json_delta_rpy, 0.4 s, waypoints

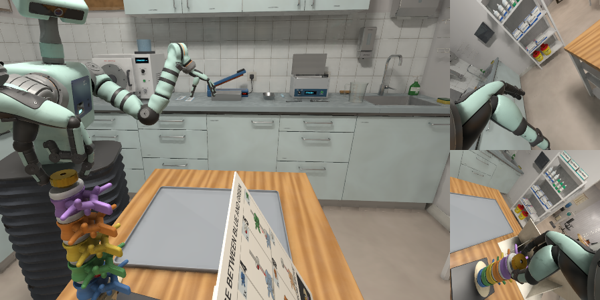R 270 -666 1160, 0 0 -100, 100 7 0, 20, tips 11 17 105, 15 62 105, 5 38 59. L 535 167 1108, 0 0 -100, -100 0 0, 81, tips 13 10 103, 18 -89 104, 3 -90 105. Base. Camera 417 -988 1305, 17 91 -37, 98 -19 -1

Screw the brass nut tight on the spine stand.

{"right": {"position": {"x": 0.0, "y": 0.0, "z": 0.2}, "grip": 0.05, "thumb": {"thumb_x": -12.0, "thumb_y": 12.2, "thumb_z": -0.1}, "index": {"index_x": 12.3, "index_y": -11.9, "index_z": -0.6}, "middle": {"middle_x": 0.0, "middle_y": 0.0, "middle_z": -0.3}}, "left": {"position": {"x": 0.1, "y": -0.1, "z": 0.0}, "rotation": {"roll": -0.1, "pitch": -0.1, "yaw": 0.0}}, "base": {"forward": 0.5, "left": 0.7, "turn_left": 0.0}}
